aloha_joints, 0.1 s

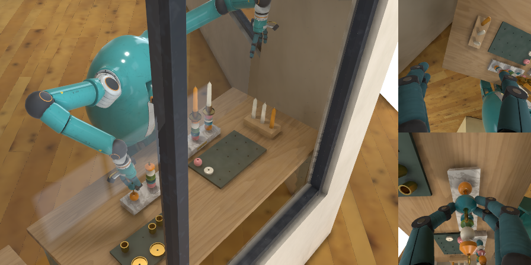R joints 61 123 -85 135 103 -45 -144, 234 -406 124, 6 20 -98, -96 29 1, 30, tips 0 -23 146, 12 26 147, -12 22 147. L joints 93 81 -52 89 -76 115 -56, 445 367 394, 0 0 -100, 0 -100 0, 126, tips 0 75 145, 12 -74 147, -12 -74 147. Torso joints 481. Base. Camera 963 -1331 1432, -32 67 -67, 90 44 1
[1.631, 1.409, -0.908, 1.549, -1.334, 2.005, -0.971, 1.00, 0.000, 0.075, 0.145, 0.012, -0.074, 0.147, -0.012, -0.074, 0.147, 1.064, 2.143, -1.476, 2.359, 1.805, -0.789, -2.508, 0.24, 0.000, -0.023, 0.146, 0.012, 0.026, 0.147, -0.012, 0.022, 0.147, 0.481, 0.000, 0.000, 0.000]

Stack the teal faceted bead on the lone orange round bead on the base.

[1.631, 1.409, -0.908, 1.549, -1.334, 2.006, -0.971, 1.00, 0.000, 0.075, 0.145, 0.012, -0.074, 0.147, -0.012, -0.074, 0.147, 1.054, 2.132, -1.482, 2.356, 1.789, -0.774, -2.501, 0.13, 0.000, -0.014, 0.143, 0.012, 0.018, 0.145, -0.012, 0.016, 0.145, 0.481, 0.000, 0.000, 0.000]
